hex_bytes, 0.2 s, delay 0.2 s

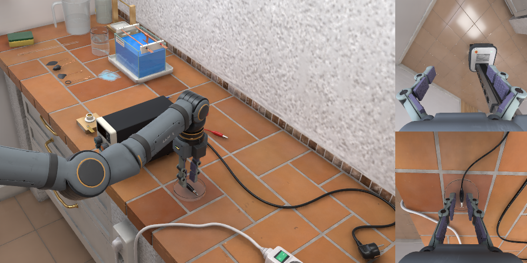R 21 864 948, 0 100 0, 79 0 61, 23. L -953 640 1016, 0 100 0, 99 0 -13, 106. Camera 908, 3 60 80, 100 -5 0

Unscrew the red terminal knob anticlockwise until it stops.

8028007F6800800800C81800800800800800800000
